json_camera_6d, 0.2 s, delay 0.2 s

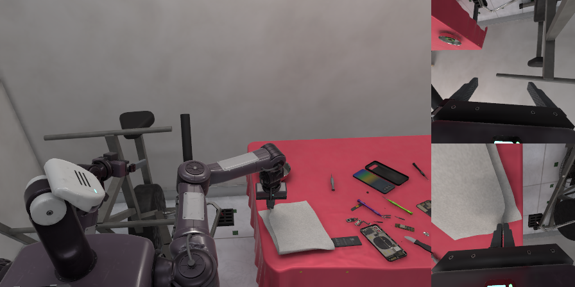R 212 239 1281, 10 68 73, -99 3 11, 3. L -305 59 1156, 35 -17 92, -93 -12 34, 110. Camera 940, -9 -84 -53
{"right": {"position": [0.212, 0.239, 1.281], "rotation": [-0.051, 0.734, -0.678, -0.994, 0.031, 0.108], "gripper": 0.003}, "left": {"position": [-0.305, 0.059, 1.156], "rotation": [-0.048, 0.978, 0.202, -0.934, -0.116, 0.337], "gripper": 0.110}}

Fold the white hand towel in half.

{"right": {"position": [0.197, 0.242, 1.273], "rotation": [0.066, 0.732, -0.679, -0.995, 0.095, 0.006], "gripper": 0.000}, "left": {"position": [-0.305, 0.059, 1.156], "rotation": [-0.048, 0.978, 0.202, -0.934, -0.115, 0.339], "gripper": 0.110}}
